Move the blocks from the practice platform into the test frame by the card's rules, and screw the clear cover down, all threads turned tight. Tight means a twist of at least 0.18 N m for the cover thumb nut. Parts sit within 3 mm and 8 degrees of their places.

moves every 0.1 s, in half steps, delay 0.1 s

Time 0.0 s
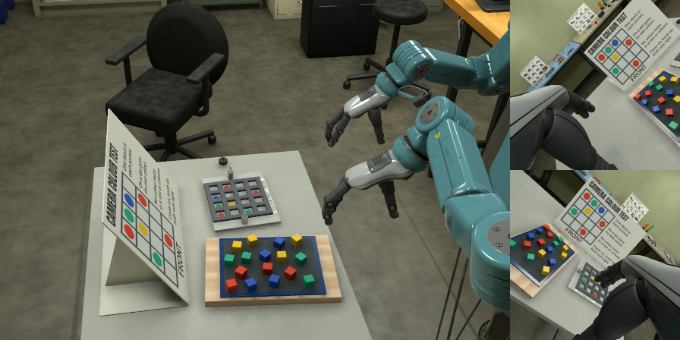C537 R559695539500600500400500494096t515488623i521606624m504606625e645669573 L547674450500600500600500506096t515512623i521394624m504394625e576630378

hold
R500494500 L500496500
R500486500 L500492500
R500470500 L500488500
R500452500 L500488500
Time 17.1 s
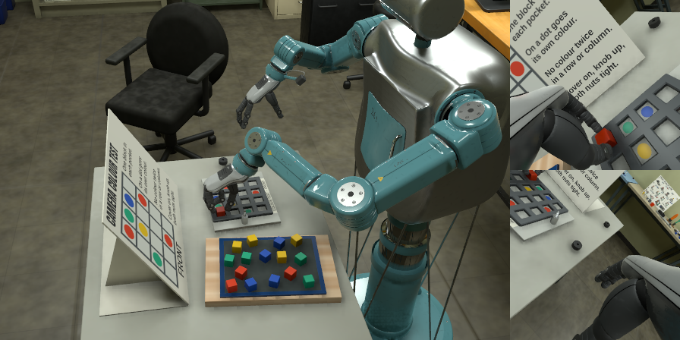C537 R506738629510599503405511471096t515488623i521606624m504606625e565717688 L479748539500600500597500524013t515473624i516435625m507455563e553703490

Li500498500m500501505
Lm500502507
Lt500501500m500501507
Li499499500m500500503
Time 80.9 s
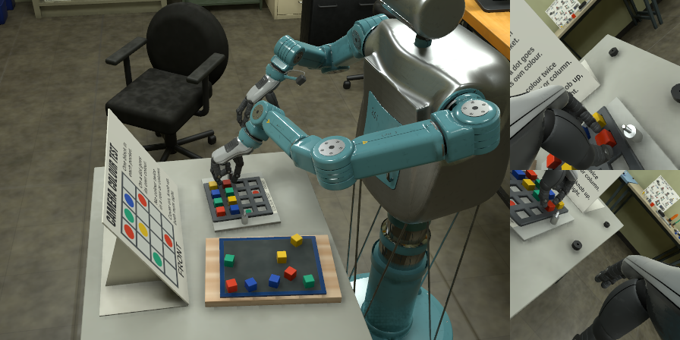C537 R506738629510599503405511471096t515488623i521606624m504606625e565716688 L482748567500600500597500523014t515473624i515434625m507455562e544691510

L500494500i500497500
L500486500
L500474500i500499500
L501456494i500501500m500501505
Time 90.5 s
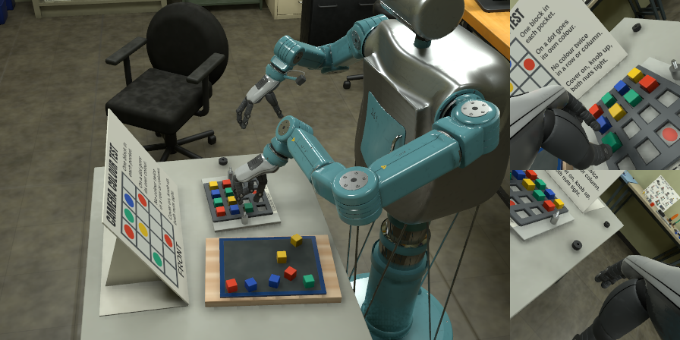C537 R506738629510599503405511471096t515488623i521606624m504606625e564717688 L497740542499600500597501522013t515472624i515431626m507456566e552689480

L526466441500524500500t500501500m499499504
L531486423500532500500m499499503e563478408
L534496417500536498500e575478408
L535498419500538498500m500500502e583480415
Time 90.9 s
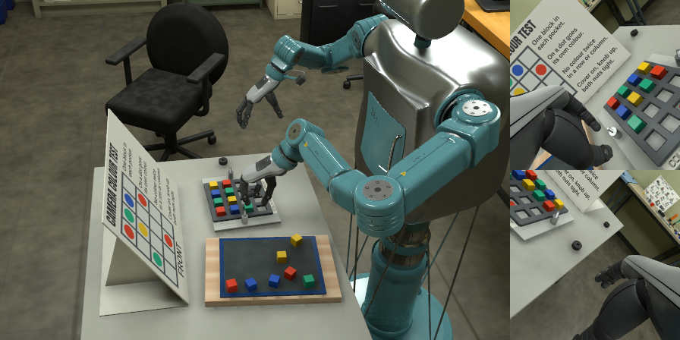C537 R506738628510599503405511470096t515488623i521606624m504606625e565717688 L504736527499600500600501501014t515473624i515432626m506455571e563684463

L535500419500538500500m500500502e588482424
L535500419502538500500
L535500419502538498500m500500502
L533500419500538498500
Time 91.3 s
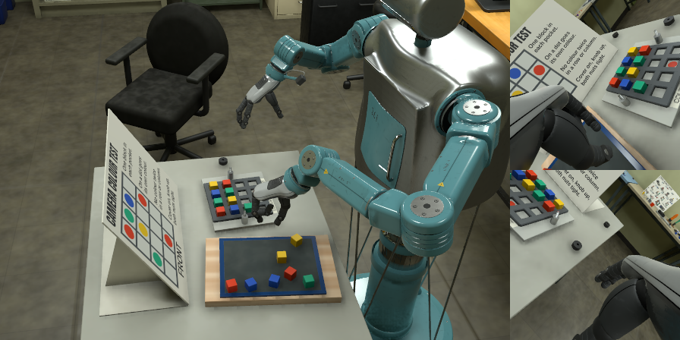C537 R506738629510599503405511470096t515488623i521606624m504606625e565716688 L511736510500600500596500473014t515473624i515432626m506455573e582680448

L533500419500538498500m500501501
L534500417500538500500m500501501
L534500417500538500500
L530500426500532500500
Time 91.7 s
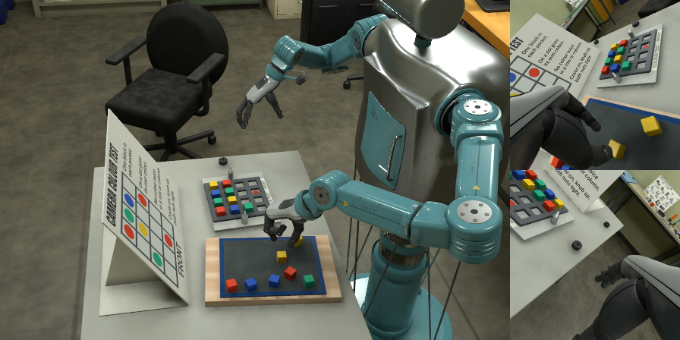C537 R506738629510599503405511471096t515488623i521606624m504606625e565716688 L518736493500600500585500448014t515473624i515432626m506457574e599676442

L526500437500526500500
L520500452500516500500
L515500467500508498500
L509500482
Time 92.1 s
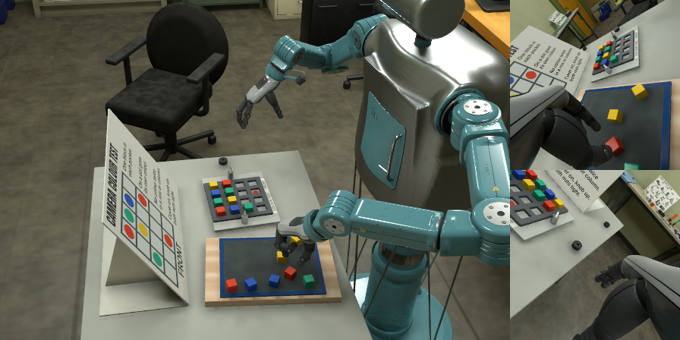C537 R506738629510599503405511471096t515488623i521606624m504606625e565716688 L523735482500600501578501438014t515473624i515432626m506457574e606676440

L503502493
hold
hold
hold
L493512507t500502500i500499499
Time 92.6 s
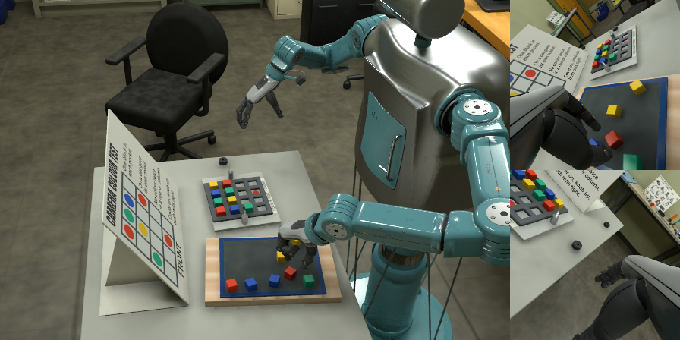C537 R506738629510599503405511471096t515488623i521606624m504606625e565716688 L523736481500600500578500437014t515473624i515432626m506457574e607676440

L488526512
L490534510i500499500e482506503
L493534505e488504502
L496528503498500502500
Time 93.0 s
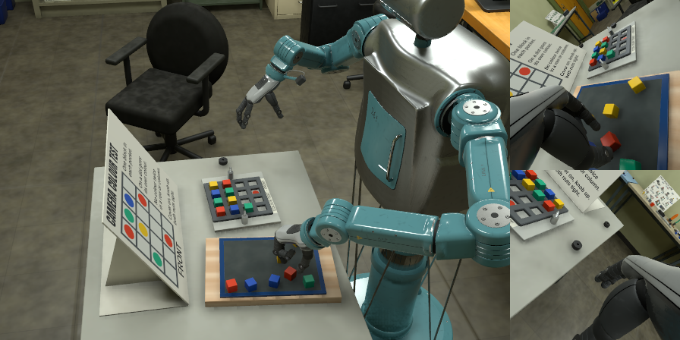C537 R506738629510599503405511471096t515488623i521606624m504606625e565716688 L521742483501600500578500437016t514475624i515431626m506457574e603677441

L500524500
L500512500
hold
hold
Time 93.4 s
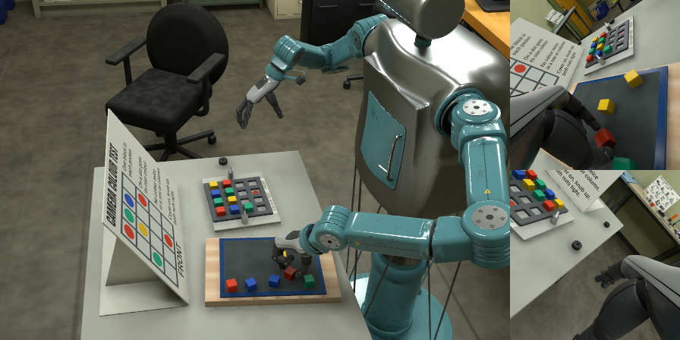C537 R506738629510599503405511471096t515488623i521606624m504606625e565716688 L521745483500600500578500437016t514475624i515431626m506457574e603678441

Lt501497500i500504500
Lt501495500i500506500
Li500506500
Lt500496500i500506500
Lt500496500i501507500
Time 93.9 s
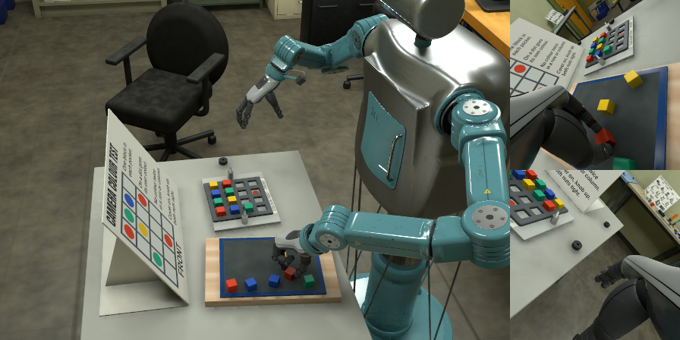C537 R506738629510599503405511471096t515488623i521606624m504606625e565716688 L521745483500600500578500437009t515471624i515437626m506457574e603678441

Lt500497499i501505498
Lt501492497i502509496m500500497
Lt501486496i502513495
Lm500500497
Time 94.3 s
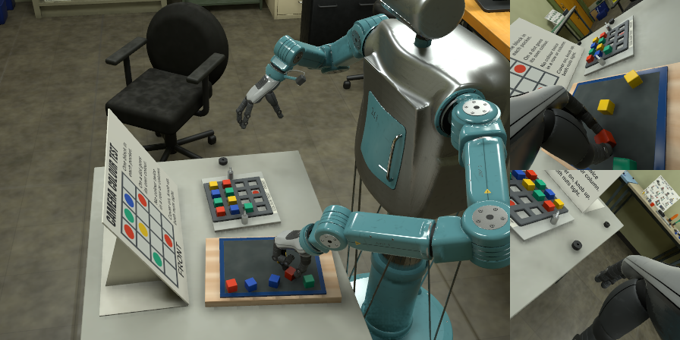C537 R506738629510599503405511471096t515488623i521606624m504606625e565716688 L521745483500600500578500437007t515470624i516439625m506456572e603678441

L500490500t501486496m500500497
L498476502i502513496m500500497
L491460520500496500500m500500497
L484454539500490500500m500500497
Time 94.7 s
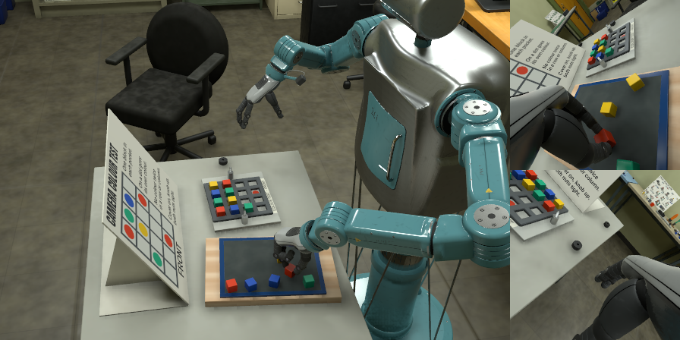C537 R506738628510599503405511471096t515488623i521606624m504606625e565716688 L520740485500600500579500438007t515469624i516439625m506456569e602677441

L475466565500480500500
L468484585500468500500m500500497
L465496593500462500500
L463500594502460500500t502487496m500500497e414510533
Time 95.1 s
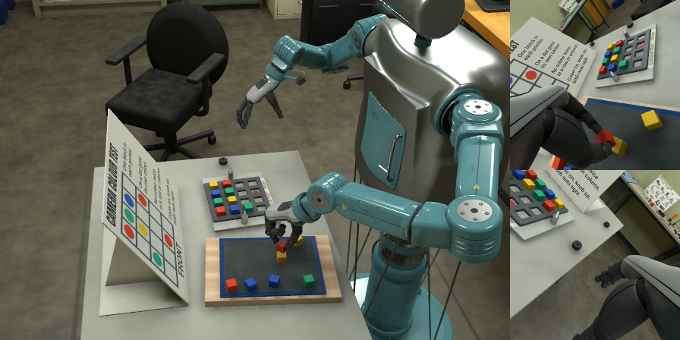C537 R506738629510599503405511471096t515488623i521606624m504606625e565716688 L514736501500600499589500455007t515469624i516439625m506456565e591677444

L463500594502460500500
L465500593500460500500
L465498593500460502500m500499499
L465500593500460502500
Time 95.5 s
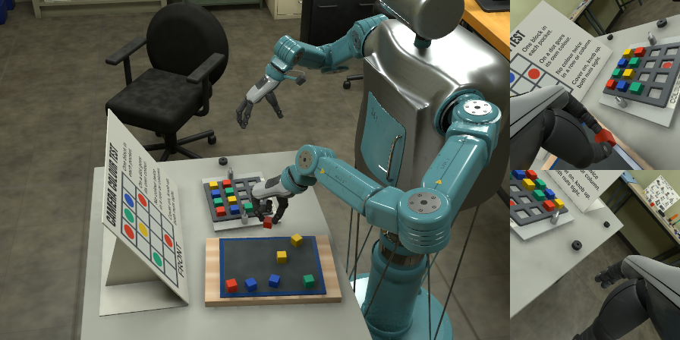C537 R506738629510599503405511471096t515488623i521606624m504606625e564717688 L507736521500600500598500483007t516469624i516439625m507456563e571681455

L465500593500460500500e410516587
L465500593500462500500e416512598
L465502591500464502500e425512604
L468506587500466502500e439514604
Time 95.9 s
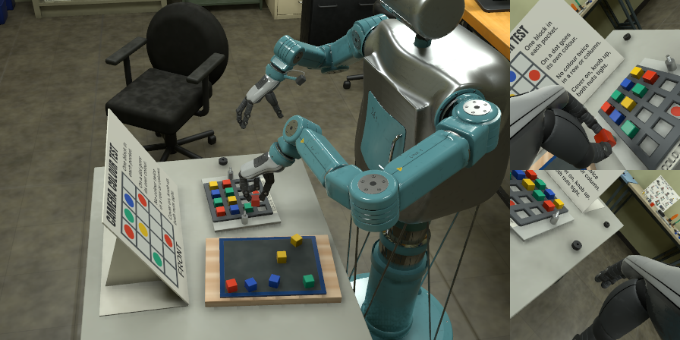C537 R506738629510599503405511471096t515488623i521606624m504606625e565716688 L499736540500600500599500511007t516469624i516439625m507455563e554684475

L474518572500476500500e458516586
L481526552500490500500
L490530526
L497524509500500502500
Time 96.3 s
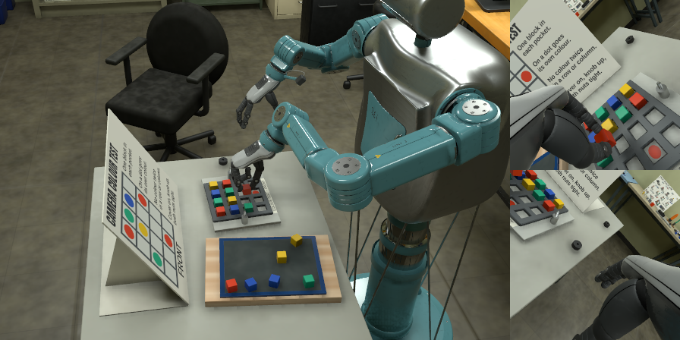C537 R506738629510599503405511471096t515488623i521606624m504606625e565716688 L495741552501600500598499522007t516469624i516439625m507455563e547688489

L500514502
hold
hold
hold
L500508498
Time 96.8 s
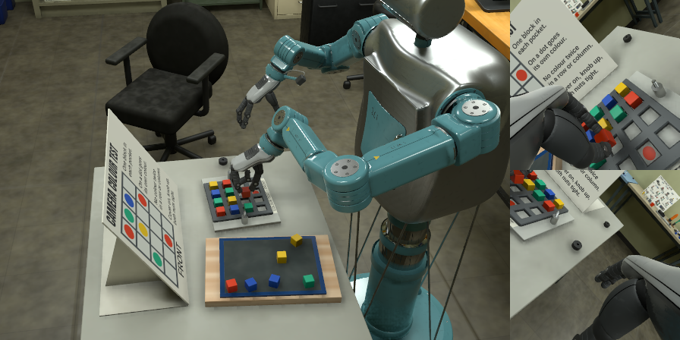C537 R506738629510599503405511471096t515488623i521606624m504606625e565716688 L495742552500600500598500522007t516469624i516439625m507455563e548689489

L498516498500498500500
L498520498
L500520500
L500518500
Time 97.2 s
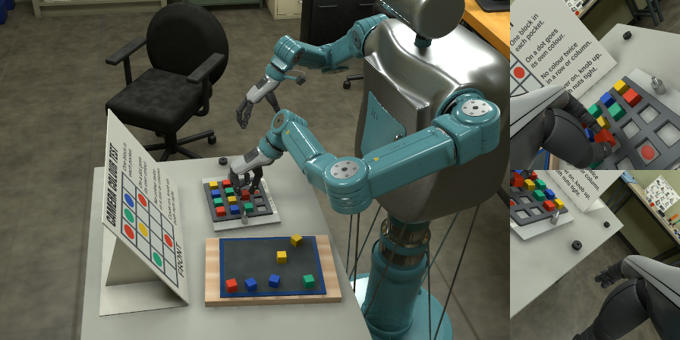C537 R506738629510599503405511471096t515488623i521606624m504606625e565716688 L495746552500600500597500523007t516469624i516439625m507455563e548691490

L500516500
hold
hold
L500500500
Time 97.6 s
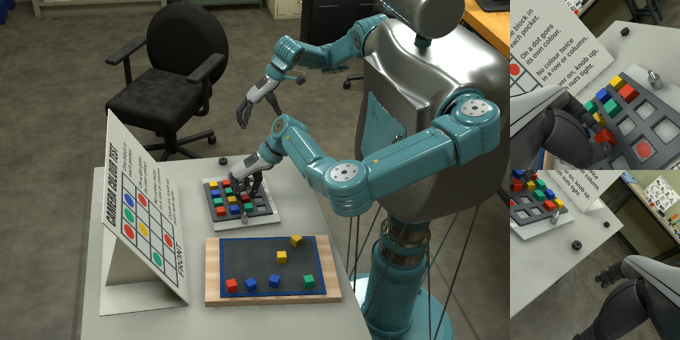C537 R506738629510599503405511471096t515488623i521606624m504606625e565716688 L495748552500600500597500522007t516469624i516439625m507455563e548692490

hold
Lt501490498i501510497
Lt500497499i500504499
Lt500501500i500499500
Lt500501500i500499500
Lt500501500i500498500
